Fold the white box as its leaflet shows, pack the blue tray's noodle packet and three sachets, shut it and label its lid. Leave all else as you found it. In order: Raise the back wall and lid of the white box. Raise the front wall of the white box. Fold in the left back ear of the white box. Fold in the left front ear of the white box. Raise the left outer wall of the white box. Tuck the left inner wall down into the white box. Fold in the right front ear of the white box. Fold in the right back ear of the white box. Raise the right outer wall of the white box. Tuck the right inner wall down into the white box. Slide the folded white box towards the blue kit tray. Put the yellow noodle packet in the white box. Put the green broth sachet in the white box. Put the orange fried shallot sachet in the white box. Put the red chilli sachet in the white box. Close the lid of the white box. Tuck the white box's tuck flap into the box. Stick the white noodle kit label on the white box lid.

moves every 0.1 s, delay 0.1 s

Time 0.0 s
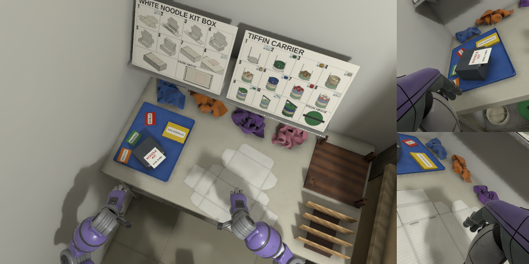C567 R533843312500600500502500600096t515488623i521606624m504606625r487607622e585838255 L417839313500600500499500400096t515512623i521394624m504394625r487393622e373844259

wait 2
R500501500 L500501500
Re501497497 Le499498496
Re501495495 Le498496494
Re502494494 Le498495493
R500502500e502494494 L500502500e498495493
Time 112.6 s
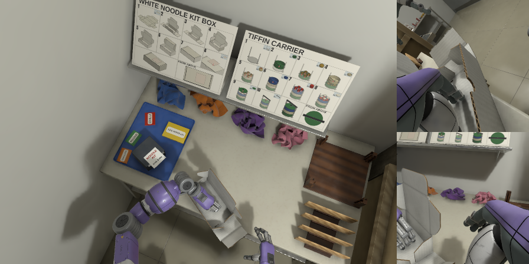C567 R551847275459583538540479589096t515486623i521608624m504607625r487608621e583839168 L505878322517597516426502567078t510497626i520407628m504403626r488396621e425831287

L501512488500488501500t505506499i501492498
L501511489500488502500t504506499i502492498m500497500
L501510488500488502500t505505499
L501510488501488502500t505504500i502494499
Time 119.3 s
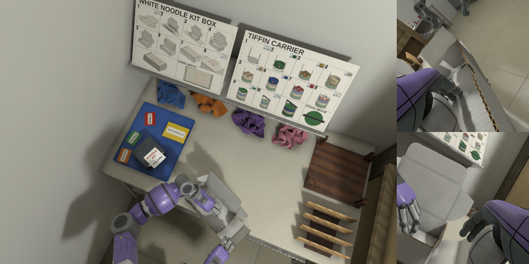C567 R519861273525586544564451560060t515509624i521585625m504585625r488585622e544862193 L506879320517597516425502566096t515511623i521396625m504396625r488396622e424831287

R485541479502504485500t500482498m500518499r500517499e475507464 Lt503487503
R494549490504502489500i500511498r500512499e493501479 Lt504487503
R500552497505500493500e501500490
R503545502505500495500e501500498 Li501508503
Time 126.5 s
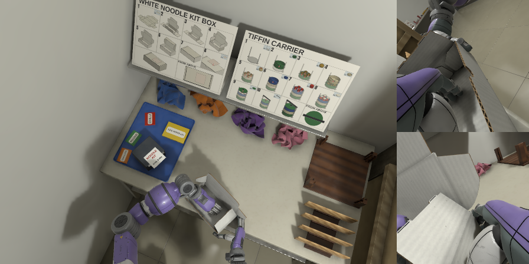C567 R526875299440550562571499570096t514481618i521616617m504614621r487613617e542864178 L506879320517597516425502566096t515511623i521396625m504396625r488396622e424831287

L502484495500499501500i501508502
L505464491t501499500
L504453494499499501500t497503500i499497499
L499451501496500503500t496504500i499493498
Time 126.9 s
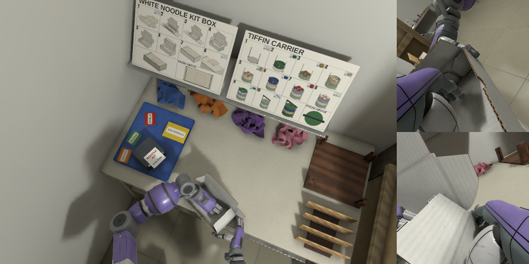C567 R525875299439550562571499570096t516479618i521615618m505612622r487612617e541864178 L507871318515597516425501566091t519506624i522404627m504396625r488396622e423829289

L495452509493501504500
Rt498516505i500488504m499492501r500498501 L493454513492502504500i500496499
L494470510494502503500
Li500499500
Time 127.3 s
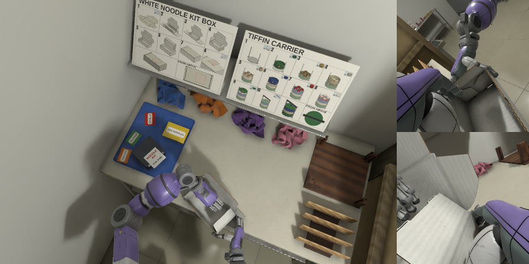C567 R525875299439550562571499570096t516479618i521615618m505612622r487612618e541864178 L505850321511599508425503567096t515510624i521397625m504396625r488396622e427820294

L500499501
hold
Rt498516505i500490504r501497501
hold
hold
L500501500
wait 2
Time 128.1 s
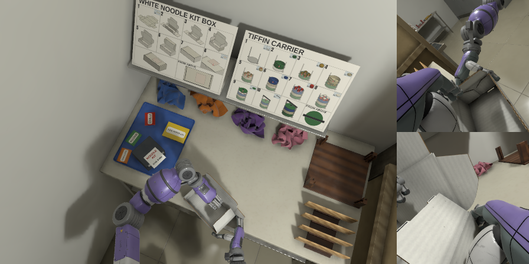C567 R525875299439550562571499570096t515479618i522614618m505612622r488611618e541864178 L504847322510599506426503567096t515510624i521396625m504396625r488396622e428818295

L512501486e503501500
L523504473t500506497i500495497m500494498r500494498e506505499
L521517476t500511494i500489494m500488495r500489495
L513529486t500511494i500490494
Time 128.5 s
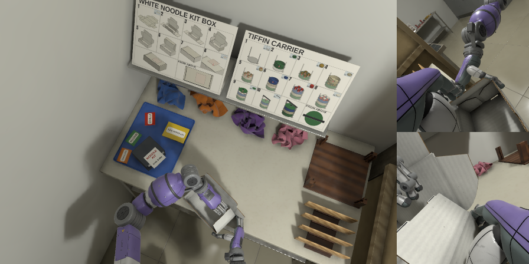C567 R525875299439550562571499570096t515479618i522614618m505612622r488611618e541864178 L511849314509599506426503567096t515512623i521395624m504393624r488393621e430819295

Rt499515505i499490504m498491502r500496502 L501528499m500494497
L492521509t500502499i500496497
L489520511
Rm498492501r500495502 L491523509
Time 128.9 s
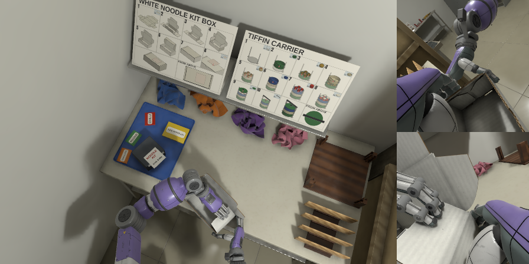C567 R525875299439550562571499570096t515479618i521614618m505612622r488611618e541864178 L511859314509599506426503567096t515521618i521386619m504385620r488385617e430824293

L493524507
L495525506
Ri500491504r500494502 L498526503i500501500
L501526500m500503501
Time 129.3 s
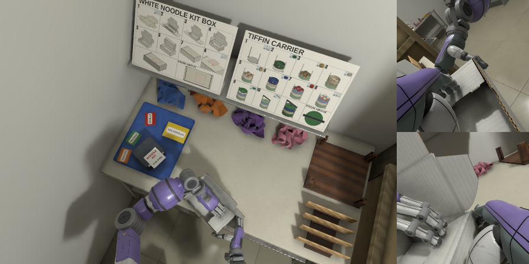C567 R525875299439550562571499571096t514478618i521614618m505612622r488611619e541864178 L507870317510599505426504567096t515521618i521385619m504383619r488385617e429827291

L502526498
L503524496
L506515494m500499500
L508505493m500499500
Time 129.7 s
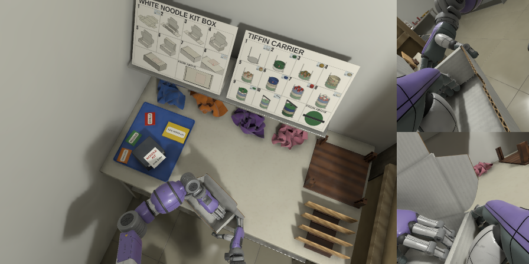C567 R525875299439550562571499570096t514478618i522615618m505612622r488611619e541864178 L508880316510599505426504567096t515522618i521387619m504385620r488385617e430831289

Rt501515505 L509503491
L509502490
L510503489499501500500i500496499
L511503488t501498501i500494498m500494498r500499500
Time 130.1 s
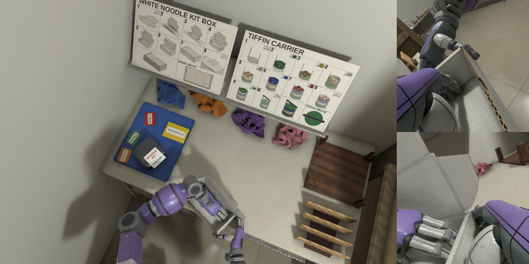C567 R526875299439550562571499570096t514478618i521615618m504612622r488611619e542864177 L511880314510599506426503567096t515522618i521390621m504389622r488386617e431832288

L509504490i501491497m500492498r500497499
L507504492i501490496m500489497
Rt503515505r500493502 Li501489495m500488496
Lm501488496
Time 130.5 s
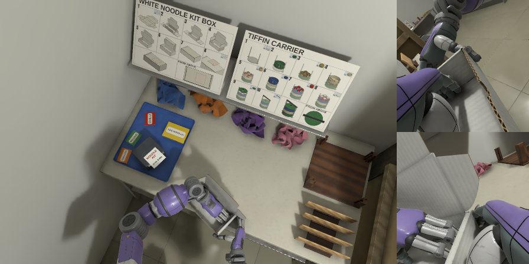C567 R526875298439550562571499570096t513478618i521616618m504612622r488611619e542864177 L513880312510599506426504567096t515522618i521388621m503390622r488384616e432833288

Lt501497501i500492496m501488496
Lt501496501m501489496r500501500
Li500497498
Lt502496501i500499499
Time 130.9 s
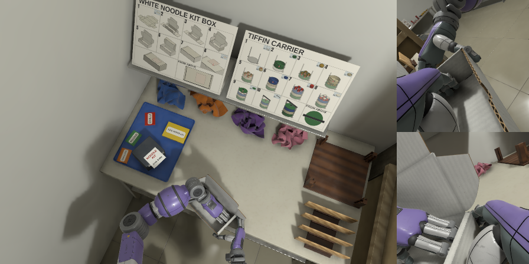C567 R526875298440550562571499570096t514479618i521616618m504612622r487611619e542864177 L513880312509599506426502567096t514522617i521381617m503385620r488384616e432833288

Lt502496501i500502501m502492497
Li500505502
L503501495498500498500t501497501m501498499
Rt504515505i500490504 L503501493497500497500t501493503i500506502m500502500
L504501492497501497500t501488505i500507503m500503501
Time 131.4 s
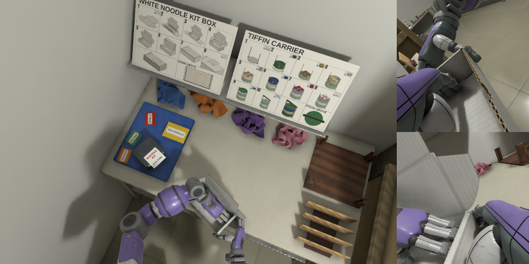C567 R526875298440550562571499570096t514479618i521615618m504612622r487611619e542864177 L513880312509599506426503567096t514521617i521384618m504386621r488385616e432833288

L505502493t502485505i500508503m501501500
L506503493
L506504493t502487505i500502501m501495499
L505504493t502491503i500498500
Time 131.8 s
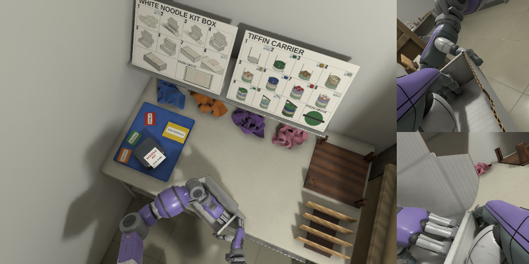C567 R526875298440550562571498570096t514479618i520616618m504612622r487611619e542864177 L514880310511599505425505567096t513520618i521392621m503395623r488387617e432833288

Lt502494502i500497499m501492498
Lt502496501i500497499m501491498
Lt502498501i500497499
Lt502498500i500497499m501490497
L504505494498501499500t502499500
Li500497499m501489497
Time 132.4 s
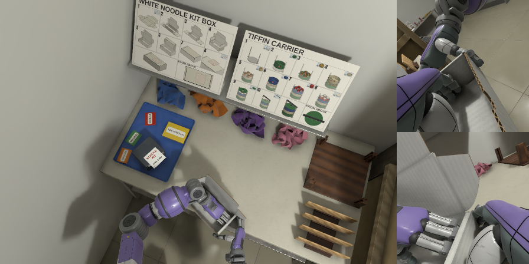C567 R526875298440550562571498570096t514479618i520616617m504612622r487611619e542864177 L514879310511599505425505566096t513520618i521389620m503396623r488388618e432833287

L502507496496501497500t502499500
L501509498495502496500t502500501
Rt503514505i501490504r499493503 L500510499496502496500
Lt502499501
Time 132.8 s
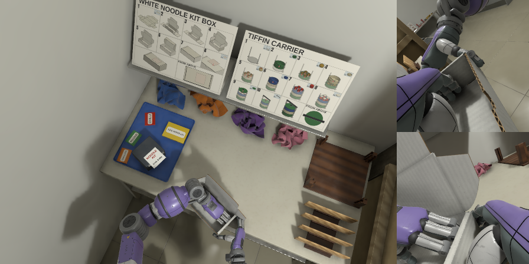C567 R526875298440550562571498570096t515479618i520616617m504612622r487611619e542864177 L515879310512599504425507566096t513521618i521390621m504397623r488388618e432834287

hold
Rt502514505i502491504r500491503
R500501502500500500500
hold
hold
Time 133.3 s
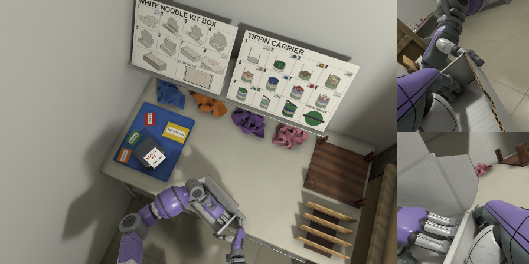C567 R527875298440550563571497570096t515478618i521615618m504612622r487610620e542864177 L514879310512599504425506566096t513520618i521389621m504396623r488388617e432833287

hold
R500501501500500500500
hold
R500501502t499515505
hold
R500501501500500500500
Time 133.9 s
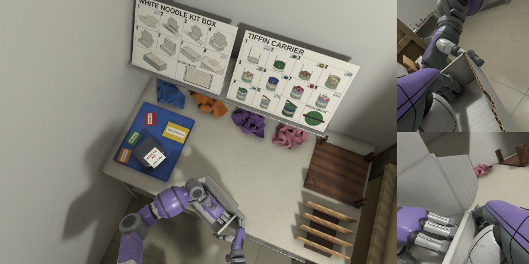C567 R527875298440549563571497571096t516478618i521615618m504611622r487610620e543864177 L514879310512599505425506566096t513520618i521389621m504396623r488388617e432833287

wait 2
Rt497515505r501492502
hold
Rt502509504i500495502m500496501r500496501
Rt500501500i500499500m500499500r499500500
Rt500500499i500501499m500501499r499501500
Rt500499499i500502499m500502499r500501499
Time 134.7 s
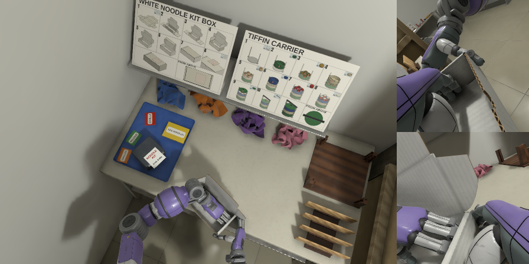C567 R527875298440549563571497571096t517477618i521616617m504612622r487611620e543864176 L514879310512599505425506566096t514520618i521389621m504396623r488388617e432833287

Rt499498499i500502499m500502498r500502499
Rt499497498i500502498m500502498r500502498
Rt498494496i500507495m500508494r500507495
Rt498494495i500507494m500508495r501508494 L500511498
